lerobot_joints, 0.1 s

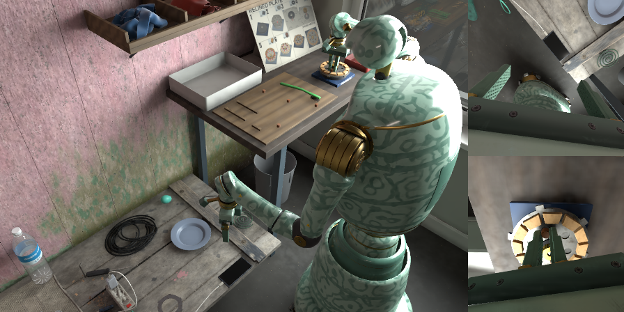R joints 59 75 -39 85 120 -121 -50, 474 -545 880, 0 -1 -100, 99 11 -1, 13. L joints 14 6 4 102 54 -131 73, 422 292 630, 0 0 -100, 47 -88 0, 110. Torso joints 229. Base. Camera -139 991 1746, 46 -60 -66, -80 -61 0
{"right_j1.pos": 59.5, "right_j2.pos": 75.1, "right_j3.pos": -39.0, "right_j4.pos": 85.2, "right_j5.pos": 120.2, "right_j6.pos": -121.0, "right_j7.pos": -50.0, "right_grip.pos": 11, "left_j1.pos": 14.1, "left_j2.pos": 6.0, "left_j3.pos": 3.8, "left_j4.pos": 102.4, "left_j5.pos": 53.8, "left_j6.pos": -131.0, "left_j7.pos": 73.2, "left_grip.pos": 100, "t1.pos": 229.4, "forward.pos": 0.0, "left.pos": 0.0, "turn_left.pos": 0.0}

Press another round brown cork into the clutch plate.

{"right_j1.pos": 58.7, "right_j2.pos": 75.2, "right_j3.pos": -38.9, "right_j4.pos": 85.7, "right_j5.pos": 119.7, "right_j6.pos": -120.0, "right_j7.pos": -50.3, "right_grip.pos": 6, "left_j1.pos": 14.1, "left_j2.pos": 6.0, "left_j3.pos": 3.8, "left_j4.pos": 102.4, "left_j5.pos": 53.8, "left_j6.pos": -131.0, "left_j7.pos": 73.2, "left_grip.pos": 100, "t1.pos": 229.4, "forward.pos": 0.0, "left.pos": 0.0, "turn_left.pos": 0.0}
